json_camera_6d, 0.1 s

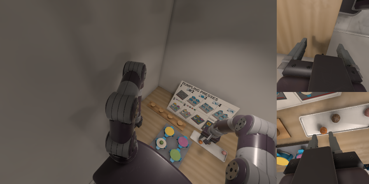R 474 344 781, 0 65 76, 75 50 -43, 36. L -20 262 807, 0 66 75, -67 56 -49, 94. Base. Camera 885, 0 -65 -76
{"right": {"position": [0.474, 0.344, 0.781], "rotation": [0.658, -0.570, 0.492, 0.753, 0.497, -0.431], "gripper": 0.036}, "left": {"position": [-0.020, 0.262, 0.807], "rotation": [0.741, 0.507, -0.442, -0.672, 0.559, -0.486], "gripper": 0.094}, "base": [0.000, 0.000, 0.000]}

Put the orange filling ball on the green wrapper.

{"right": {"position": [0.476, 0.355, 0.795], "rotation": [0.658, -0.571, 0.491, 0.753, 0.497, -0.431], "gripper": 0.036}, "left": {"position": [-0.020, 0.262, 0.807], "rotation": [0.741, 0.507, -0.441, -0.672, 0.560, -0.485], "gripper": 0.094}, "base": [0.000, 0.000, 0.000]}
